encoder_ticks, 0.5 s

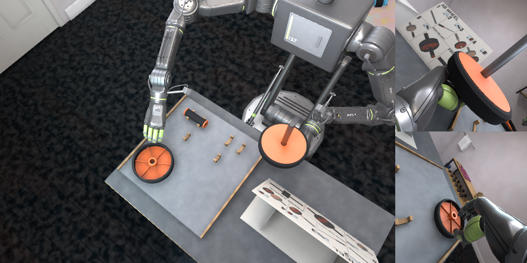R joints 97 43 -112 69 104 -23 -22, 694 -258 111, 35 -4 -93, 74 62 25, 33, tips 15 23 124, 21 71 125, 3 71 125, -12 72 121, -28 73 109. L joints -3 36 -30 130 -37 -46 147, 472 154 104, 75 -64 -14, -65 -76 -3, 26, tips 14 -26 124, 20 -66 125, 3 -67 125, -13 -67 122, -28 -63 109. Torso joints 378. Base. Camera 941 250 1156, -30 -34 -89, -62 78 -8
3151,2535,777,2828,3232,1790,1803,33,15,23,124,21,71,125,3,71,125,-12,72,121,-28,73,109,2017,2462,1712,3526,1632,1520,3720,26,14,-26,124,20,-66,125,3,-67,125,-13,-67,122,-28,-63,109,378,0,0,2048

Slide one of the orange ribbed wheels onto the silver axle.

3044,2449,917,2583,3415,1607,1626,33,15,23,124,21,71,125,4,71,125,-12,72,121,-28,73,109,1986,2439,1721,3492,1575,1562,3750,11,18,-58,112,20,-46,118,5,-57,121,-13,-62,121,-28,-63,109,377,0,0,2048
